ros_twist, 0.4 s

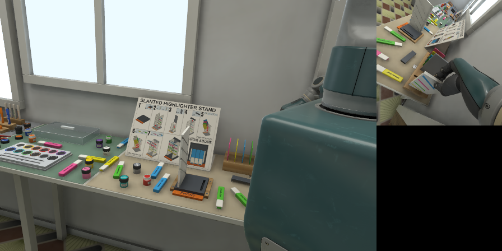R 366 -701 226, 2 0 -100, 87 50 2, 1, tips 15 36 124, 24 52 126, 6 52 124, -10 40 60, -21 40 54. Base. Camera 0 347 542, 63 -71 -32, -72 -69 8

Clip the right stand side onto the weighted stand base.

twist: {linear: {x: -0.003, y: 0.004, z: 0.079}, angular: {x: 0.01, y: 0.01, z: 0.00}}
gripper: {position: 0.000}
thumb: {thumb_x: 0.000, thumb_y: 0.000, thumb_z: 0.000}
index: {index_x: 0.000, index_y: 0.000, index_z: 0.000}
middle: {middle_x: -0.001, middle_y: -0.002, middle_z: -0.001}
ring: {ring_x: 0.000, ring_y: 0.002, ring_z: -0.006}
little: {little_x: -0.001, little_y: 0.004, little_z: -0.007}
cmd_vel: {linear: {x: 0.000, y: 0.000}, angular: {z: 0.000}}
